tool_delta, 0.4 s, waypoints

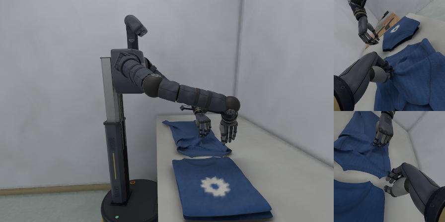R 265 335 773, 0 100 0, 32 0 95, 14, tips 15 33 125, 21 62 125, 4 61 126, -13 62 122, -28 64 109. L 202 384 986, 4 97 -24, -19 24 95, 0, tips 13 -40 125, 22 -51 126, 1 -51 126, -13 -47 122, -27 -49 109. Base. Camera 447, 0 23 97, 100 2 0

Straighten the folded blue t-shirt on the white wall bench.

R500500500500500500501t500500500i500500500m500501501r500501500l500499500 L480499507497500500500t507461479i496523488m504512493r500500500l500500500 B500500500
